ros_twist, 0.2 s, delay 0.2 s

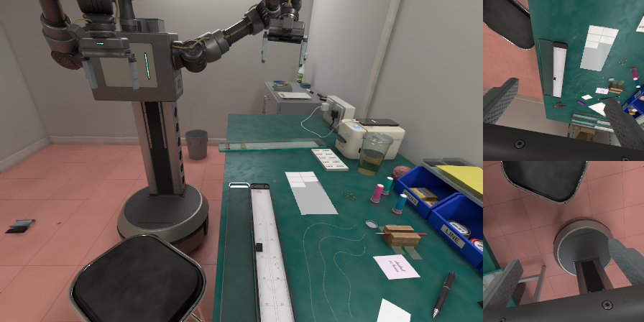R 449 85 1049, 0 0 -100, 0 -100 0, 110. L 350 587 1118, 52 -13 -85, 14 99 -7, 110. Camera 1150 433 1182, -88 4 -48, 3 100 3

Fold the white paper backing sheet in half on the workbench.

right_twist: {linear: {x: 0.000, y: 0.000, z: 0.000}, angular: {x: 0.00, y: 0.00, z: 0.00}}
right_gripper: {position: 0.110}
left_twist: {linear: {x: 0.062, y: -0.048, z: -0.040}, angular: {x: 0.02, y: -0.47, z: -0.32}}
left_gripper: {position: 0.110}
